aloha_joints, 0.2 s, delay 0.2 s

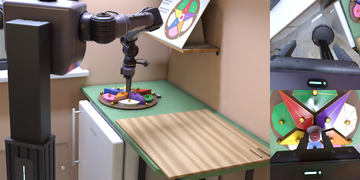R joints 94 28 -121 74 -63 12 40, 560 -203 64, -1 0 -100, -99 -13 1, 38. L joints -8 139 43 124 -76 54 154, 358 217 415, 0 0 -100, 0 -100 0, 110. Torso joints 842. Base. Camera -1447 -763 755, 92 24 -32, 27 -96 5
[-0.148, 2.422, 0.751, 2.166, -1.334, 0.934, 2.694, 1.00, 1.642, 0.489, -2.110, 1.290, -1.098, 0.201, 0.696, 0.34, 0.842, 0.000, 0.000, 0.000]

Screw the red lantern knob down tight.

[-0.148, 2.421, 0.751, 2.168, -1.333, 0.933, 2.696, 1.00, 1.690, 0.470, -2.197, 1.315, -1.036, 0.244, -0.083, 0.34, 0.843, 0.000, 0.000, 0.000]
